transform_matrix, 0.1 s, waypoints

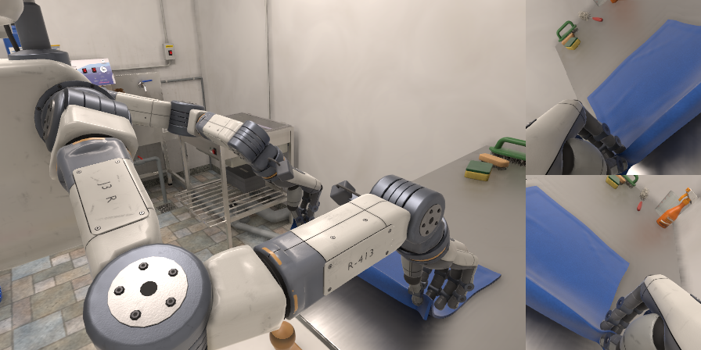R 410 -459 79, 4 0 -100, 100 0 4, 0, tips 14 37 124, 21 52 126, 5 51 126, -13 47 121, -28 49 110. L 419 -194 78, 4 -1 -100, -98 20 -4, 0, tips 15 -38 125, 21 -53 126, 3 -52 126, -13 -47 121, -28 -49 110. Camera 3 -632 441, 53 75 -39, 80 -59 -4
right matrix: 0.005 0.999 0.037 0.410 1.000 -0.005 -0.003 -0.459 -0.002 0.037 -0.999 0.079; gripper: 0.000; thumb: 0.014 0.037 0.124; index: 0.021 0.052 0.126; middle: 0.005 0.051 0.126; ring: -0.013 0.047 0.121; little: -0.028 0.049 0.110
left matrix: -0.199 -0.979 0.036 0.419 -0.980 0.199 -0.005 -0.194 -0.002 -0.037 -0.999 0.078; gripper: 0.000; thumb: 0.015 -0.038 0.125; index: 0.021 -0.053 0.126; middle: 0.003 -0.052 0.126; ring: -0.013 -0.047 0.121; little: -0.028 -0.049 0.110

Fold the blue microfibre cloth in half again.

right matrix: 0.003 0.999 0.033 0.352 1.000 -0.003 -0.005 -0.460 -0.005 0.033 -0.999 0.100; thumb: 0.021 0.077 0.102; index: 0.019 0.029 0.114; middle: 0.005 0.038 0.119; ring: -0.013 0.047 0.122; little: -0.028 0.050 0.109
left matrix: -0.188 -0.982 0.032 0.361 -0.982 0.188 -0.005 -0.192 -0.001 -0.032 -0.999 0.099; thumb: 0.021 -0.079 0.102; index: 0.018 -0.028 0.114; middle: 0.005 -0.041 0.119; ring: -0.013 -0.048 0.122; little: -0.028 -0.049 0.109
